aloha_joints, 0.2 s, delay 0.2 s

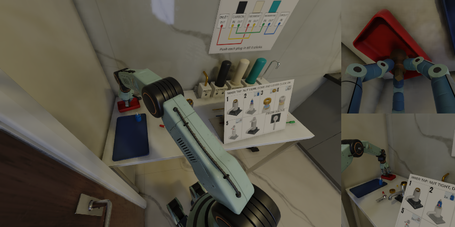R joints -7 49 52 -1 47 -91, 728 97 65, 37 5 -93, -15 99 -1, 16, tips 0 -16 146, 15 9 146, -14 9 146. Torso joints 205. Base. Camera 44 169 632, 57 -35 -74, -52 -85 0
[-0.130, 0.856, 0.905, -0.026, 0.819, -1.586, 0.12, 0.000, -0.016, 0.146, 0.015, 0.009, 0.146, -0.014, 0.009, 0.146, 0.205, 0.000, 0.000, 0.000]

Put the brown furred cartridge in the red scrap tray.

[-0.129, 0.860, 0.916, -0.026, 0.802, -1.587, 0.19, 0.000, 0.014, 0.126, -0.021, -0.014, 0.112, 0.022, -0.013, 0.113, 0.205, 0.000, 0.000, 0.000]
